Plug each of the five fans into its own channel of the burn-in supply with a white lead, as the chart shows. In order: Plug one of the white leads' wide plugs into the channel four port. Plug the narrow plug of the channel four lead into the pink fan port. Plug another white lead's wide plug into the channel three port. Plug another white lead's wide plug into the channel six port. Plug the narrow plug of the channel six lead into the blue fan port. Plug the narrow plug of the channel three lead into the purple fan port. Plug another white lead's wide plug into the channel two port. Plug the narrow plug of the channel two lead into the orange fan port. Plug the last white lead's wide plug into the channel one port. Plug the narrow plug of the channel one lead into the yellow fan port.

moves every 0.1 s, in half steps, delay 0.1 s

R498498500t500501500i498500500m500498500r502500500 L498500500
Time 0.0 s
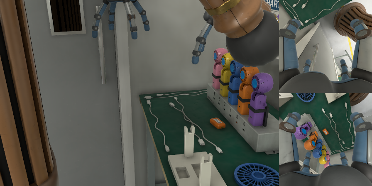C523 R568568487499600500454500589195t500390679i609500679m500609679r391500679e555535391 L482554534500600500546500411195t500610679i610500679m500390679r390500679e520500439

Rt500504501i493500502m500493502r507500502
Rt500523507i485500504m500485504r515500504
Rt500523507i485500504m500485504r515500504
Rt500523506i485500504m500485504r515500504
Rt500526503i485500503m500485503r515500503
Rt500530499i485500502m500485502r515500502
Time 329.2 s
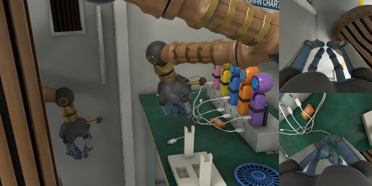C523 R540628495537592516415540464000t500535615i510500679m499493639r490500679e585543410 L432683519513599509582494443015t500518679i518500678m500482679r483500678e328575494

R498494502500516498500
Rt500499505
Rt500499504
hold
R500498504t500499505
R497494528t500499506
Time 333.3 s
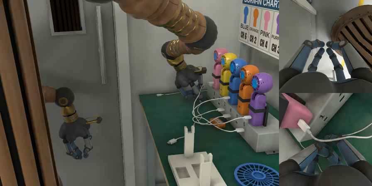C523 R570644573552585503415552495000t500535615i511498679m499493640r492495678e546547474 L432683519513599509582494443015t500518679i518500678m500482679r483500678e328575493

R439506509499492510500t500499506i496506498r490510505
R433506511499492512500t500500507i495506498r489510505
R433502509499492512500i500503500r505497497
R432502505497492510500i503501501r509495495
R434502503497492510500i505499502r512494493
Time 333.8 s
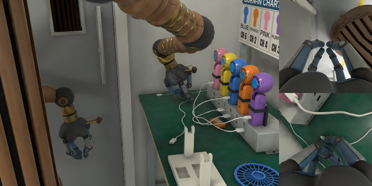C523 R554644576545589506412545489000t500535615i507502678m499493639r485502682e543548476 L432683519513599509582494443015t500518679i518500678m500482679r483500678e328575493

R434498501499492512500t500499505i503499501r510496494
R435498497499492512500r502501499
R441494496499494510500i499500500r497503502e493498507
R455476495499498508500i498501499r495504503
R473458489499502506500t500499506
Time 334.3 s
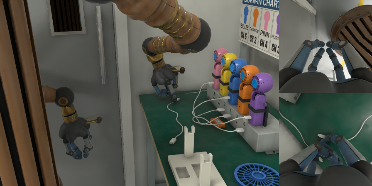C523 R536645577536593507409536482000t500535615i512499680m499493639r494498677e541549477 L432683519513599509582494443015t500518679i518500678m500482679r483500678e328575493

R488454467498512504500
R496456446500524502500t500499508
R501456432500532500500t500499507
R500456426498534500500
R499458430498534500500t500499505e528498475
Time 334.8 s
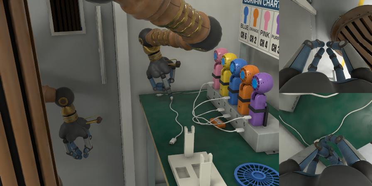C523 R532633566534594502406534496000t500535615i510500679m499493640r491500678e550548471 L432683519513599509582494443015t500518679i518500678m500482679r483500678e328575493

R499462436498532500500t500499504
R498470448496526500500
R500478462496518500500t500499505
R502488478498510498500t500499506
Rt500500507
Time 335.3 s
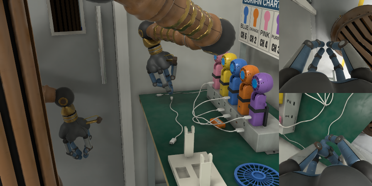C523 R532624551533594493408533520000t500535614i510500679m499493639r491500678e556549463 L432683519513599509582494443015t500518679i518500678m500482679r483500678e328574493

hold
R500498498
Ri502500500r497500500
Rt500499505
hold
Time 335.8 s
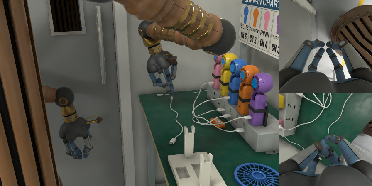C523 R532624550533594492408534521000t500535615i510500679m499493640r490500678e556549463 L432683519513599509582494443015t500518679i518500678m500482679r483500678e328574493

hold
hold
Rt500499506
hold
Rt500499507
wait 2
Rt500499505
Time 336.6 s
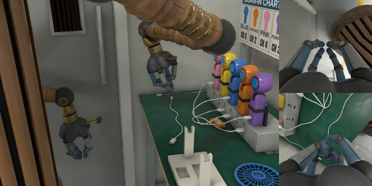C523 R532624550533594492408534521000t500535615i512500679m499493640r488500678e556549463 L432683519513599509582494443015t500518679i518500678m500482679r483500678e328574493

Rt500499504
hold
R500498496500502500500t500499505
R500500482498516498500t500499506
R501502468498530496500t500500507e500496504
R504504457497540494500e507480507
R507502449495548492500e511470509
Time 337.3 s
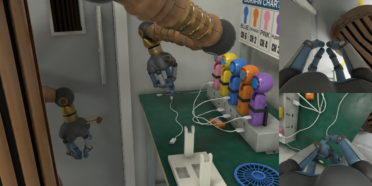C523 R532624545534593486413536534000t500535615i512500679m499493639r488500678e556549463 L432683519513599509582494443015t500518679i518500678m500482679r483500678e328575493

R506504445493554493500e513462509
R506504443493556495500t500499505e515456510
R506504443493556495500e517452508
R506504441491556495500e517450508
R508504441492556497500e518456502
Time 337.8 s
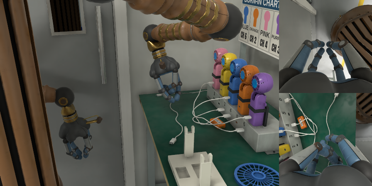C523 R533626530527590465444544570000t500535615i512500679m499493640r488500678e561538465 L432683519513599509582494443015t500518679i518500678m500482679r483500678e328574493

R510504441492558497500t500499506e521466492
R510504439490558499500e524480481
R510504441490556499500t500499507e525502467
R510508441490556499500e525522455
R508512441490556501500e527530447
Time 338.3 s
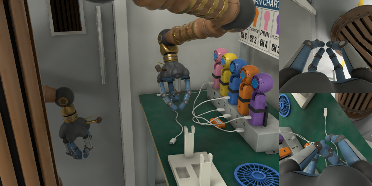C523 R535628513507585449488552585000t500535615i512500679m499493639r488500678e568531460 L432683519513599509582494443015t500518679i518500678m500482679r483500678e328574493

R506522443492556501500t500499505e526536441
R500530448494556501500t500499504e521540437
R497534452494552503500e518542438
R495536456496546502500t500499505e514540440
R496532466496538502500t500499506e511532449
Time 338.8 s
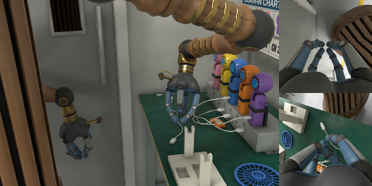C523 R535635499478582447530557576000t500535614i512500679m499493639r488500678e574541444 L432683519513599509582494443015t500518679i518500678m500482679r483500678e328574493

R497524474498528500500t500500507
R499512486500514500500
R499502494500504500500
hold
Rt500499505
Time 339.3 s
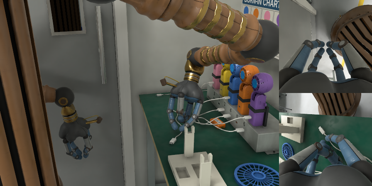C523 R534640495469581450543559569000t500535615i512500679m499493640r488500678e576546435 L432683519513599509582494443015t500518679i518500678m500482679r483500678e328574493

R498500496
R495508490
R492518485
R490522483t500499506
R490520485
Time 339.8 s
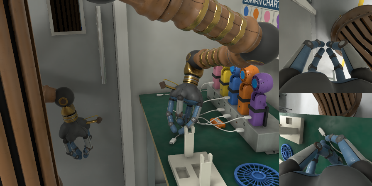C523 R533643493469581450543559569000t500535615i512500679m499493639r488500678e576548434 L432683519513599509582494443015t500518679i518500678m500482679r483500678e328574493

R493514487t500499507
R495510487
R493506487
R493504487t500499505r500500501
R495506490t500499504i502501501
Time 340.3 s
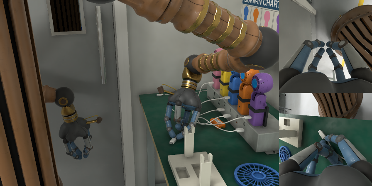C523 R531646490469581450543559569000t500535615i511499678m499493640r488500678e576550432 L432683519513599509582494443015t500518679i518500678m500482679r483500678e328574493

R497508494i503502502r499501502
R498510496t500499505i504503503r497502503
Rt500499506i505504503r495504503
R497508494t500500507i506507504r493507504
Ri508509504r491510503
hold
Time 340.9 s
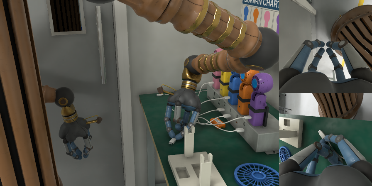C523 R531646490469581450543559569000t500535615i510498678m499493639r490498679e575551431 L432683519513599509582494443015t500518679i518500678m500482679r483500678e328574494

R499504494
R499500494
R497500494
R497502494
R498508496t500499505i503496501r500495501
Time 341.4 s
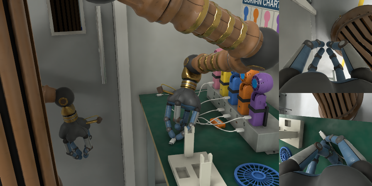C523 R530645489469581450543559569000t500535615i511503679m499493640r488503679e576551431 L432683519513599509582494443015t500518679i518500678m500482679r483500678e328575494

R498514496t500499506i504493501r500492501
Ri505491501r500490501
Rt500499507i506494502r498495501
Ri507501503r496502502
R498502496i506508504r494510502
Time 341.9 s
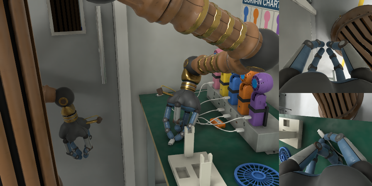C523 R530647489469581450543559569000t500535615i513493678m499493639r489492678e575551431 L432683519513599509582494443015t500518679i518500678m500482679r483500678e328575494

hold
R498498498t500499504i498509500r498509500
R500496498i498510500r498510501
R498496500t500499505i497510499r498510501e502494504
R494500501t500499506i497510499r499509501e501494506
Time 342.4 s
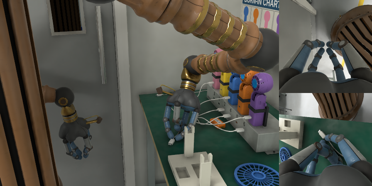C523 R530646489469581450543559569000t500535615i512499679m499493639r488500678e576551430 L432683519513599509582494443015t500518679i518500678m500482679r483500678e328575494

R494506499t500499507i499508500
R496512498i502504501r502506500
R498514498
Ri504496501r502498499
Rt500499505i507495502r502499499
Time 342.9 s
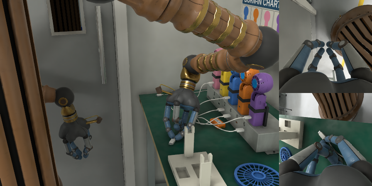C523 R529645489469581450543559569000t500535615i509502678m499493640r487500679e576550432 L432683519513599509582494443015t500518679i518500678m500482679r483500678e328574494

Rt500499504i509494503
Ri493499496r513502493
Rt500499505i486503491r512504492
Rt500499506i484504491r510504494
Rt500500507i485504491
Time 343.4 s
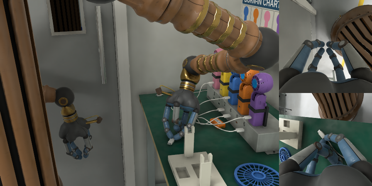C523 R529646489469581450543559569000t500535614i511496678m499493639r491497677e576551431 L432683519513599509582494443015t500518679i518500678m500482679r483500678e328574494

Rr510503494
Rr510502494
hold
Rt500499505
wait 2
R498484500502496500500
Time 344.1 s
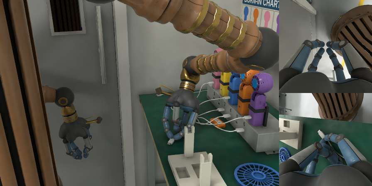C523 R529646489469581450543559569000t500535615i511496677m499493640r491497677e575551431 L432683519513599509582494443015t500518679i518500678m500482679r483500678e328574494

R498464504502490500500
R501454514500482500500t500499506
R502456518500478500500t500499507i487500492
R499474512500486500500
Rr512499493
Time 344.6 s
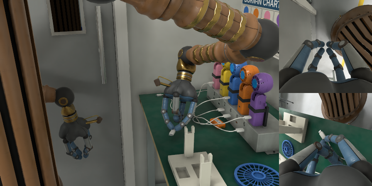C523 R529637493476581447533558574000t500535615i510499677m499493639r490499678e576546436 L432683519513599509582494443015t500518679i518500678m500482679r483500678e328574493

R498498498t500499505
Rt500499504
R500498498500496500500
R504494504500484500500
R507486509500472500500e492476539
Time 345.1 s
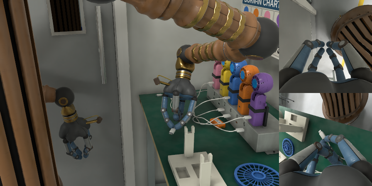C523 R530637493478581446530558575000t500535614i509499677m499493640r490499678e576545437 L432683519513599509582494443015t500518679i518500678m500482679r483500678e328574493

R509480511500460500500e489468551
R511478513500450500500e488462554
R511476513500446500500e489440564
R513474513500446498500e488436560
R513474513500446498500e487452546
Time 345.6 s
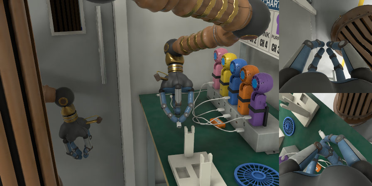C523 R534631497503581442496558581000t500534614i509499677m499493640r490499678e573534450 L432683519513599509582494443015t500518679i518500678m500482679r483500678e328574493

R513474513500444500500e488462536
R516474514500444500500e491462529
R516474518500446500500e491462527
R519478524500446500500e491462525
R521480532500444498500e490464523
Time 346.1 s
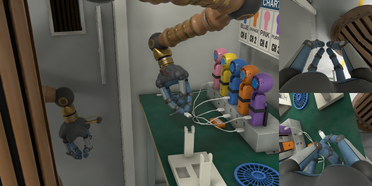C523 R539624502532581451455558567000t500535614i509499677m499492639r490499678e571523460 L432683519513599509582494443015t500518679i518500678m500482679r483500678e328574493

R524482540500444498500e490460523
R525484546502446500500
R527482547502446500500
R529482547500444500500
R529484547500444500500e508472495
